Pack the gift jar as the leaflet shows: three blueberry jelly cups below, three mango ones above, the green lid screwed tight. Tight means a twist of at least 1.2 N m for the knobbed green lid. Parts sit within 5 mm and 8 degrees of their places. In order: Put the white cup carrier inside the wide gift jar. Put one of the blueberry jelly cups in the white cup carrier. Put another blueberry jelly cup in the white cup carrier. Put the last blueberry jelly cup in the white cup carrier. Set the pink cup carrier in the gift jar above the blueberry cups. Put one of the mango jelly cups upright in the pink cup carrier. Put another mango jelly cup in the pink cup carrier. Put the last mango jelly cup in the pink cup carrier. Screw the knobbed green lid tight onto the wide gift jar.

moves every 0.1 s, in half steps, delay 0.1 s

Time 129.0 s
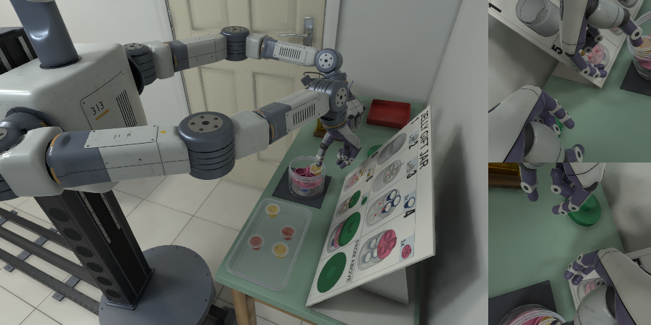C538 R547633412472595490591530527057t515510624i524582625m507582626r490541566l478540559e474575357 L563631444500600500450500586013t515473624i515434626m506457574r490460566l479461560e483575506

R504504502t501504500
hold
R504504502
hold
R504506502
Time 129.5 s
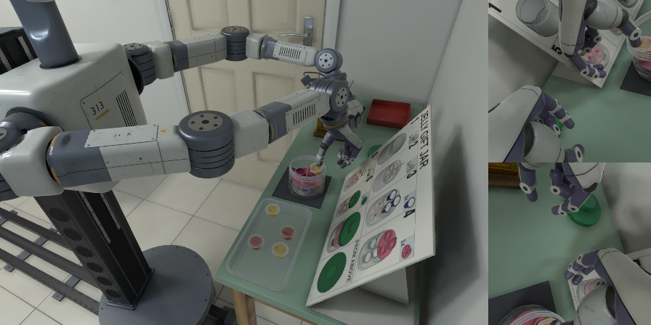C538 R547633412472595490591530527057t515510624i524582625m507582626r490541566l478540559e474575358 L563631444500600500450500586013t515473624i515434626m506457574r490460566l479461560e483575506

Rt500505500
R504508502
hold
R502508501
hold
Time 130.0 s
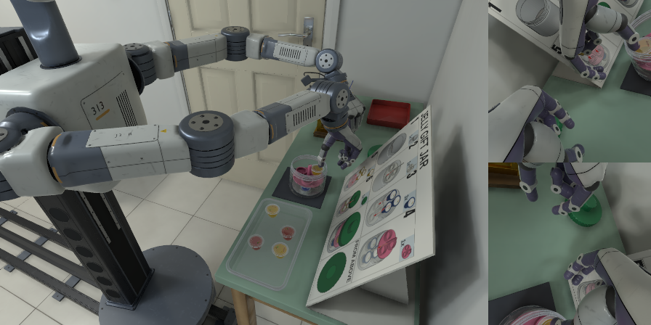C538 R548634412472595490591530527054t515514624i524582625m507582626r490541566l478540559e474576359 L563631444500600500450500586013t515473624i515434626m506457574r490460566l479461560e483575506

R500502500t500501500
hold
Rt500499500
hold
Rt499499500
R500498500t499499500
R498486499t500498500
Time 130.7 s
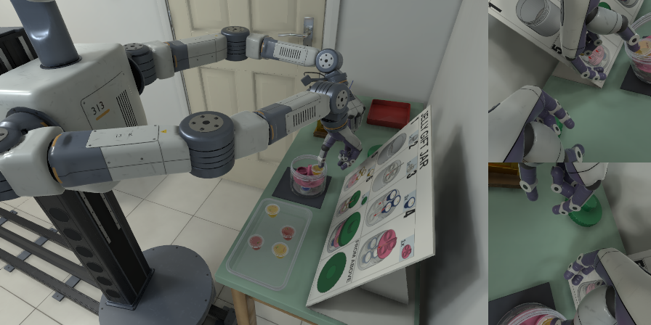C538 R548634412472596490592530527054t515513624i524582625m507582626r490541566l478540559e474576359 L563631444500600500450500586013t515473624i515434626m506457574r490460566l479461560e483575506

R496472498
R489458491502502494500
R478452484506504485500
R467456475507506477500
R458466471509504473500
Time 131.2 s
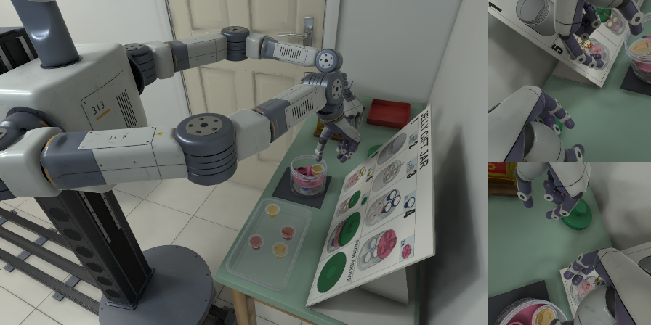C538 R545625409481598493594520526056t515511624i524582625m507582626r490541566l478540559e475571344 L563631444500600500450500586013t515473624i515434626m506457574r490460566l479461560e483575506

R449480468508504480500
R443492465506502485500
R441500465504502491500
R442502463503500493500
R443500461502500494500
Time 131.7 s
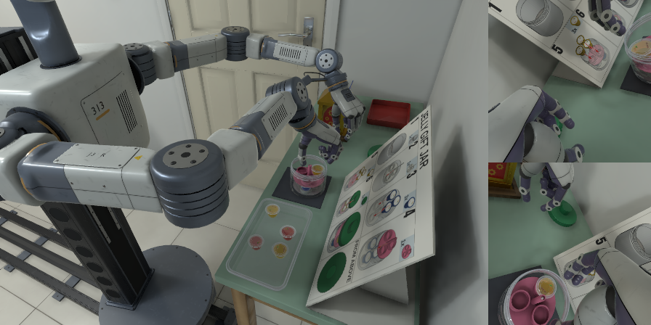C538 R532623401495600498597506524056t515511624i524582625m507582626r490541566l478540559e472568321 L563631444500600500450500586013t515473624i515434626m506457574r490460566l479461560e483575506

R445500460502500494500
R445502460502502494500
R443504459502502494500
R443506459502502494500
R445510462502500496500
